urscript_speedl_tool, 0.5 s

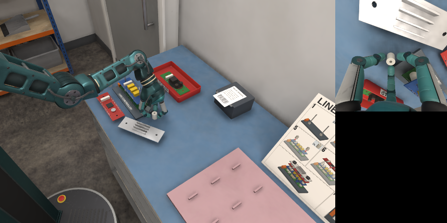R -63 759 683, 0 100 0, -80 0 61, 32, tips 0 -25 153, 21 12 153, -21 12 152. Base. Camera 790, -1 74 67, 100 1 0

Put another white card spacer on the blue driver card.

speedl(in_tool([-0.001, 0.000, 0.002, 0.00, 0.00, 0.00]), a=5)
rq_move(229)
set_thumb([0.000, 0.018, 0.001])
set_index([-0.018, -0.010, 0.000])
set_middle([0.014, -0.010, 0.000])
set_base([0.000, 0.000, 0.000])
